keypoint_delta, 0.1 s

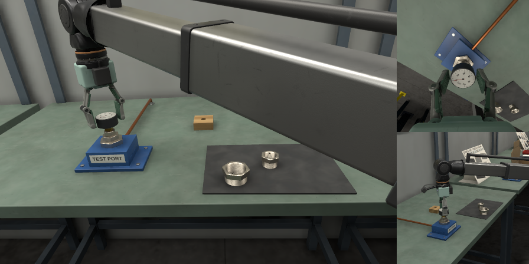R -236 235 586, -1 100 0, 78 0 62, 59. Base. Camera 354, -3 44 90, 100 6 0

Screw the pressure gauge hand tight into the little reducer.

R500500500541500473459500527 B500500500
